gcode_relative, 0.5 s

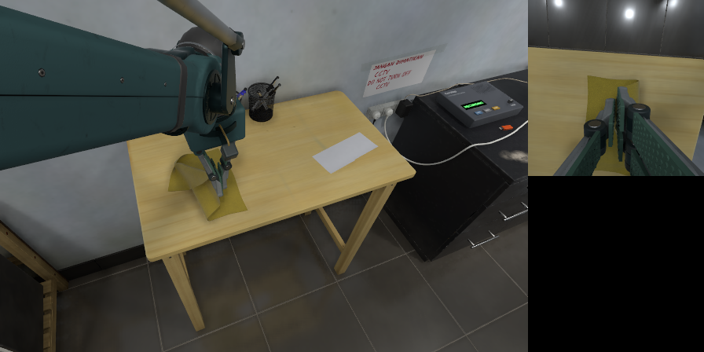R 226 -951 869, 0 0 -100, 67 74 0, 2. Camera -25 -568 1422, 23 -61 -76, -92 -39 4

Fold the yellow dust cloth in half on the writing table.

G91 G1 X-32.7 Y-14.6 Z-66.7 A-0.1 B-0.1 C-0.5 S0.0
